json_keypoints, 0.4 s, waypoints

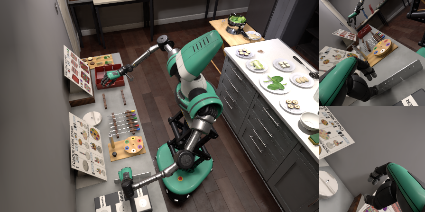R 543 -407 233, 67 0 -75, 70 34 63, 30, tips 15 24 125, 24 69 125, 6 70 125, -10 40 66, -22 39 60. L 515 314 115, -1 -24 -97, 4 97 -24, 18, tips 15 -31 124, 23 -64 125, 6 -64 125, -10 -40 66, -21 -39 60. Base. Camera 516 967 1435, -19 -65 -74, -96 28 0
{"right": {"points": [463.0, -406.6, 322.0, 525.4, -415.4, 216.8, 560.6, -398.2, 248.2], "thumb": [14.6, 24.3, 124.6], "index": [23.7, 69.4, 125.3], "middle": [6.3, 69.6, 125.1], "ring": [-10.2, 40.4, 65.8], "little": [-21.7, 38.8, 59.5]}, "left": {"points": [515.1, 343.4, 231.2, 515.2, 332.5, 110.2, 513.8, 295.6, 119.5], "thumb": [15.2, -31.0, 124.2], "index": [23.3, -64.1, 125.1], "middle": [6.2, -64.1, 125.1], "ring": [-9.6, -40.5, 65.9], "little": [-20.9, -38.8, 59.6]}, "base": [0.0, 0.0, 0.000]}

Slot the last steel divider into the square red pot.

{"right": {"points": [463.2, -406.5, 321.9, 525.5, -415.3, 216.7, 560.8, -398.1, 248.1], "thumb": [14.8, 24.9, 124.6], "index": [23.7, 68.9, 125.3], "middle": [6.2, 68.9, 125.1], "ring": [-10.3, 40.0, 65.5], "little": [-21.1, 39.8, 58.9]}, "left": {"points": [502.9, 329.6, 205.1, 503.1, 320.1, 83.8, 501.5, 280.6, 93.7], "thumb": [15.2, -28.7, 124.2], "index": [23.3, -64.2, 124.9], "middle": [6.2, -64.1, 124.9], "ring": [-9.6, -40.6, 66.1], "little": [-21.4, -38.9, 58.9]}, "base": [-0.2, -0.4, 0.000]}
